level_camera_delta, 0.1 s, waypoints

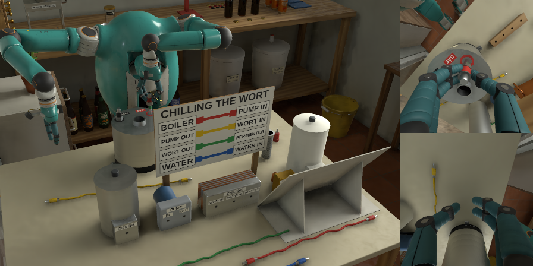R -524 904 1325, 0 100 0, -49 0 87, 21, tips 0 -20 146, 12 19 147, -12 18 146. L -183 832 1526, -5 100 0, 93 5 -37, 11, tips 0 14 145, 12 -15 146, -12 -14 146. Base. Camera 1877, 1 55 84, 100 -2 0

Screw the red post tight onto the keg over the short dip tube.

R500500500500500501501t500500500i500500500m500500500 L500505498500500500489t500488495i500509497m500509497 B500500500
